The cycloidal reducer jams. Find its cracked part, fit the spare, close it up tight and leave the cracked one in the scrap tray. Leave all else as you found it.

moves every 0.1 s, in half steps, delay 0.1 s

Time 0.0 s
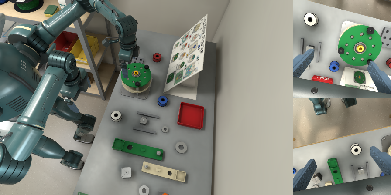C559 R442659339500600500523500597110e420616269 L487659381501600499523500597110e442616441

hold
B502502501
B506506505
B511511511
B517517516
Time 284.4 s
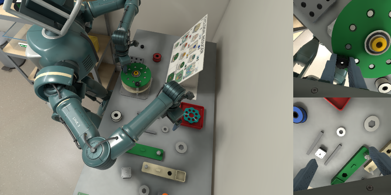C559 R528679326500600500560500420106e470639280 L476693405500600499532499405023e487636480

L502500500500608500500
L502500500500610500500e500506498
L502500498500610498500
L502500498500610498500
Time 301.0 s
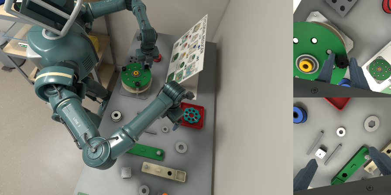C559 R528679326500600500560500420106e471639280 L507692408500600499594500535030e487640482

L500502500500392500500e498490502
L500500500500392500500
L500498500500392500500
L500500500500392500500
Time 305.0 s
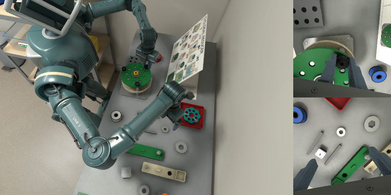C559 R528679326500600500560500420106e471639280 L507693409501600499580499440024e487642482

L498500498502608500500
L498500498500610500500
L498500498500608502500
L498500498500608502500e500500500
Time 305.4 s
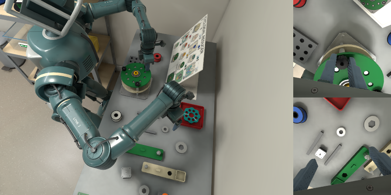C559 R528679326500600500560500420106e471639280 L508693409501600499509499400024e487643482

L498500498500608500500
L498500500500608500500
L498500500500608500500
L498500500500602500510e500500500
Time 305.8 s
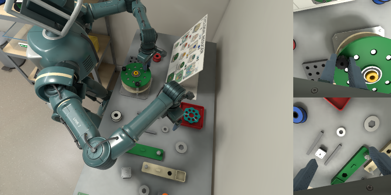C559 R528679326500600500560500420106e471639280 L507693408501600499433499426024e487644482

L498500500500564500506
hold
hold
hold
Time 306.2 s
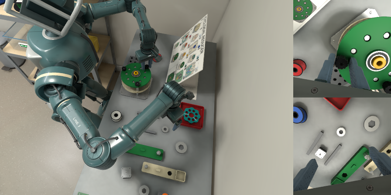C559 R528679326500600500560500420106e471639280 L507693408501600499410500456030e487644482

hold
L500500500500454500500
L500500500500408500500
L500500500500394500500
L500500500500392500500e500496502
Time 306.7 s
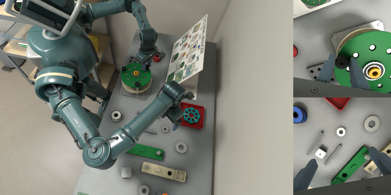C559 R528679326500600500560500420106e471639280 L507693408501600499438499422030e487644482

L500500500500392500500
L500502500500392500500
L500502500500392500500e500494498
L500500500500392500500
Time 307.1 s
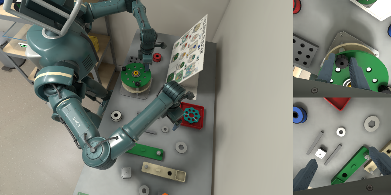C559 R528680326500600500560500420106e471639280 L507693408500600499516499401030e487644482

L500498500500392500500
L500500500500392500500e500494498
L502500500500392500500
L500500500500392500500e498488502
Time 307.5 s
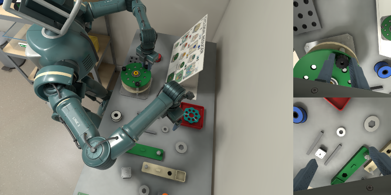C559 R528679326500600500560500420106e470638280 L507693408500600499583499445030e487642482

L500500500500392500500
L500498500500392500500
L500498500500392500500
L500500500500392500500
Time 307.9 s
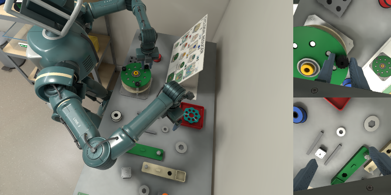C559 R528679326500600500560500420106e471639280 L507693408500600499597500524030e487640482

L500502500500392500500e500492498
L500500500500392500500
L500500500500392500500
L500502500500392500500e497488504
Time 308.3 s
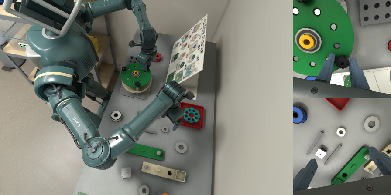C559 R528679326500600500560500420106e471639280 L507693408500600499548500588030e487639481

L500500500500392500500
L500498500500392500500
L500500500500392500500
L500500500500392498500
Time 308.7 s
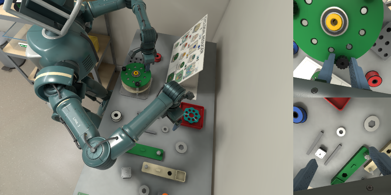C559 R528679326500600500560500420106e471639280 L507693408500600499467501594030e486637481

L500500500500392498500e498488502
L500500500498392500500
L500500500498392500500
L500500500500400500500e498486498
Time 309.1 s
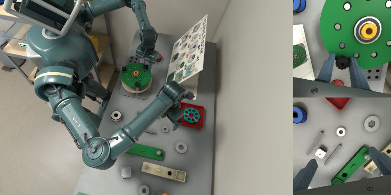C559 R528679326500600500560500420106e471639280 L507693408500600499408501540030e486636482

L500500500500438500500
hold
hold
hold
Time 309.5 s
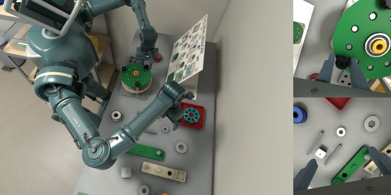C559 R528679326500600500560500420106e471639280 L507693408500600499400501503030e486634481

L500500500500500500489
hold
hold
hold
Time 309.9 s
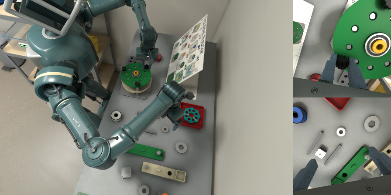C559 R528679326500600500560500420106e471639280 L507693408500600499400501503023e486634481

L500500500500526500495
L500500500500570500500
L500500500500598500500
L500500500502606500500
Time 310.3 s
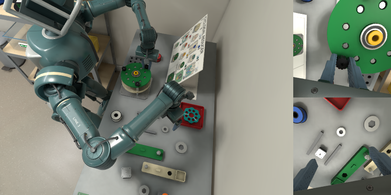C559 R528679326500600500560500420106e471639280 L507693408501600499407501537023e486635482

L500500500502608500500e503506496
L500500500500608500500
L500500500500608500500
L500500500500608500500e500504498
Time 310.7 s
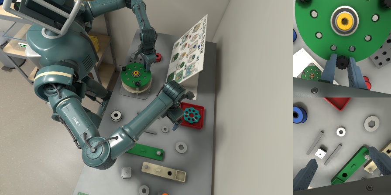C559 R528679326500600500560500420106e470638280 L507693409501600499464501593023e486637482

L500500498500608500500
L500500498502608500500
L500500498500608500500
L500500498500608500500e500502500
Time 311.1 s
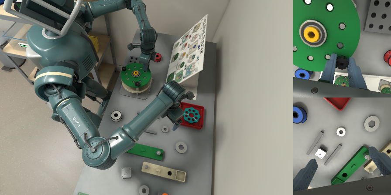C559 R528679326500600500560500420106e471639280 L507693409500600499544501590023e487639482

L500500498500608500500
L500500498500608500500
L500500498500608500500
L500500498500608500500e503506496
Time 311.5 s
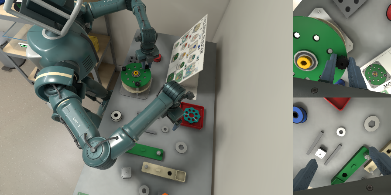C559 R528679326500600500560500420106e471639280 L507693409500600499596500528023e487640482

L500500498500608500500
L500500498500610500500
L498500498500608500500e501502496
L498500498500608500500
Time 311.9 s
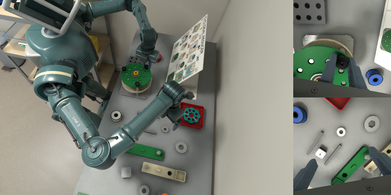C559 R528680326500600500560500420106e470638280 L507693409500600499586499448023e487642482

L498500498500610500500
L498500498500608500500
L498500498500608500500e500500500
L498500498500608500500
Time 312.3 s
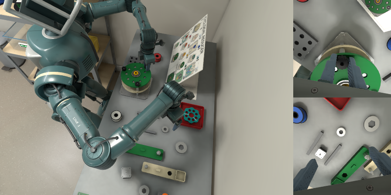C559 R528679326500600500560500420106e470639280 L507693409500600499520499402023e487643482

L498500498500608500500
L498500498500608500500
L498500500500610500500e500500500
L498500500500610500500
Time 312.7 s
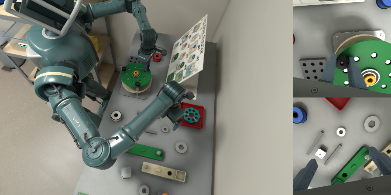C559 R528679326500600500560500420106e471639280 L507693409501600499441500419023e487644481

L498500500500584500510
L498500500500540500507
L500500500
hold
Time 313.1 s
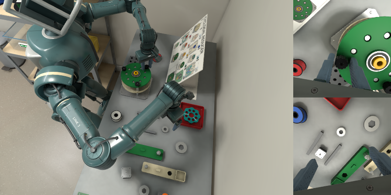C559 R528679326500600500560500420106e471639280 L507693408501600499410500457030e487645482

hold
hold
L500500500500454500500
L500500500500408500500e500494498
L500500500500392500500
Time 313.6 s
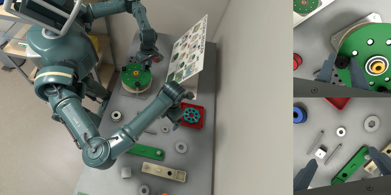C559 R528679326500600500560500420106e470639280 L507693408500600499423500436030e487645482

L500500500500392500500
L500500500500392500500e500496498
L502500500500392500500
L500500500500392500500e500494498
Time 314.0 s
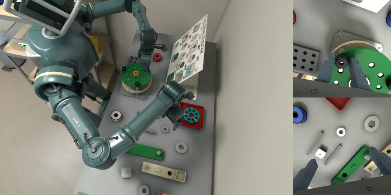C559 R528679326500600500560500420106e470639280 L507693408500600499495499400030e487644482

L500500500500392500500
L500500500500392500500e500494498
L500500500500392500500
L500500500500392500500e498488502
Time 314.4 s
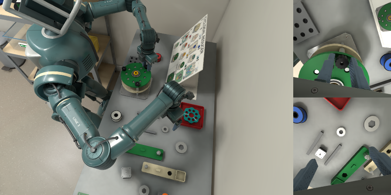C559 R528679326500600500560500420106e470638280 L507693408500600499570499429030e487643482

L500500500500392500500
L500498500500392500500
L500498500500392500500
L500500500500392500500
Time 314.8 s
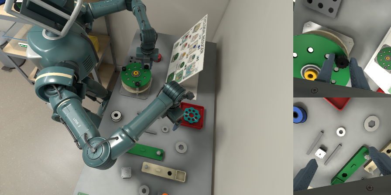C559 R528679326500600500560500420106e471639280 L507693408500600499600500504030e487641482

L500500500500392500500e500492500
L500500500500392500500
L500500500500392500500
L500502500500392500500e500494498
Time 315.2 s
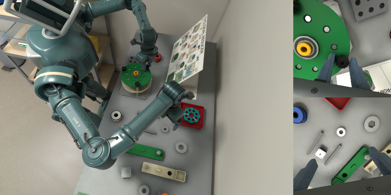C559 R528679326500600500560500420106e471639280 L507693408500600499565500576030e487640482

L500500500500392500500
L500500500500392500500
L500500500500392500500e498490502
L500500500500392500500
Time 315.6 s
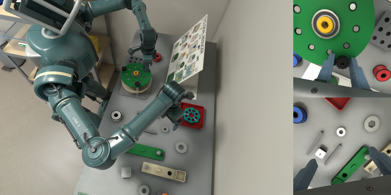C559 R528680326500600500560500420106e470638280 L507693408500600499487501599030e487639481

L500500500500392500500
L500500500500392500500e498488502
L500500500500392498500
L500498500500394498500
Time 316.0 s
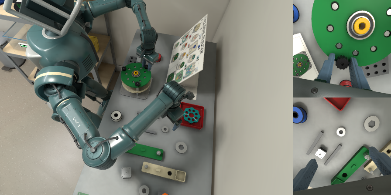C559 R528680326500600500560500420106e470639280 L507693409500600499418500558030e486636481

L500500500500400500500
L500500500500438500500
L500500500500478500500
hold
